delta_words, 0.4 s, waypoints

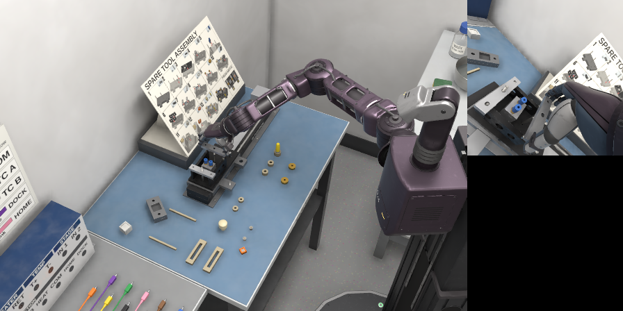R -85 1396 1251, 0 100 5, -89 -2 45, 81, tips 13 -8 104, 18 89 104, 3 88 105, -10 84 102, -24 84 88. Base. Camera 2391, -1 75 66, 100 2 0

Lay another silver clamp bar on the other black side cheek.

R down 10 close 12t499516502i500490502m501491501r500500501l500500499 B500500500
